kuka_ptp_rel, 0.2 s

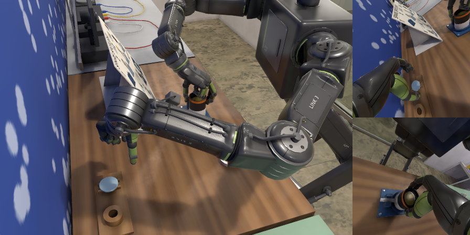R joints 93 13 -99 91 -50 82 86, 330 22 84, -1 0 -100, -97 23 1, 54, tips 8 10 124, 25 78 126, 7 79 126, -10 43 56, -22 42 51. L joints 76 53 -57 72 103 -83 -49, 549 317 153, 0 0 -100, -41 91 0, 66, tips 15 -6 124, 24 -87 126, 7 -88 125, -10 -40 66, -21 -39 59. Torso joints 352. Base. Camera 464 843 658, -6 -78 -62, -100 8 0

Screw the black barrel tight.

R: PTP_REL {A1 0.07, A2 -0.12, A3 0.06, A4 -0.17, A5 0.07, A6 0.10, A7 0.02}
R: GRIP(68.3)
R: SET_thumb({thumb_x 1.3, thumb_y -8.5, thumb_z -0.1})
R: SET_index({index_x 0.2, index_y 10.9, index_z 0.2})
R: SET_middle({middle_x 0.0, middle_y 11.2, middle_z 0.1})
R: SET_ring({ring_x 0.2, ring_y -1.3, ring_z 2.2})
L: PTP_REL {A1 -0.02, A2 0.02, A3 0.01, A4 -0.05, A5 0.03, A6 0.00, A7 -0.06}
L: GRIP(66.2)
